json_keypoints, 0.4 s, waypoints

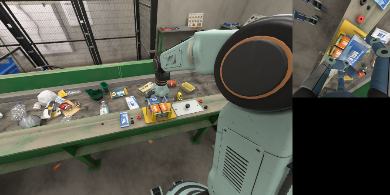R 445 28 170, 0 1 -100, 100 0 0, 102, tips 0 26 97, 65 36 146, -66 37 145. Base. Camera 51 192 639, 69 -16 -71, -22 -97 0
{"arm": {"points": [444.4, 27.0, 289.6, 383.7, 27.9, 169.6, 505.4, 27.9, 169.7], "thumb": [0.0, 26.0, 97.2], "index": [65.1, 36.4, 145.8], "middle": [-66.3, 37.0, 145.5]}, "base": [0.0, 0.0, 0.000]}

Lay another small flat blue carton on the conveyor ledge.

{"arm": {"points": [451.2, 80.2, 289.8, 398.7, 69.8, 169.8, 503.5, 92.6, 169.9], "thumb": [0.0, 26.5, 96.5], "index": [59.7, 36.0, 147.0], "middle": [-61.1, 35.9, 147.0]}, "base": [-0.5, -0.3, 0.000]}
